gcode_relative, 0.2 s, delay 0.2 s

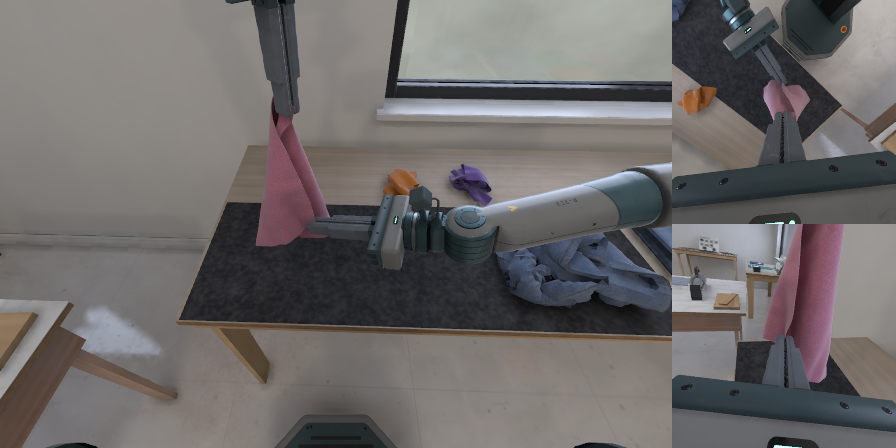R 475 36 241, 29 92 -26, 95 -31 0, 2. L 501 65 462, 0 0 -100, -74 67 1, 2. Base. Head 0 49. Camera 133 -1 638, 66 0 -75, 0 -100 0

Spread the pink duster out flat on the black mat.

T1 G91 G1 X0.0 Y0.0 Z0.0 A0.0 B0.0 C0.0 S0.0
T2 G91 G1 X0.0 Y0.0 Z0.0 A0.0 B0.0 C0.0 S0.1
